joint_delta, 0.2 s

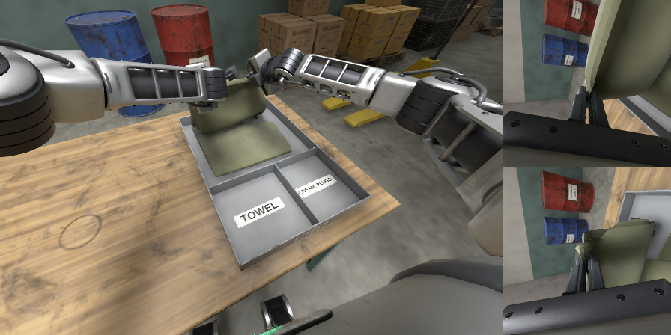R joints 77 38 -80 72 -136 32 112, 724 -212 191, 87 19 -46, -35 -42 -84, 6. L joints 97 -8 -119 56 -135 64 10, 683 -20 191, 87 19 -46, -45 -9 -89, 6. Torso joints 395. Base. Head -17 49. Camera 115 -23 466, 63 -20 -75, -30 -95 0

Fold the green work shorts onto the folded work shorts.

R487517514546471536543501 L512522503553501510511501
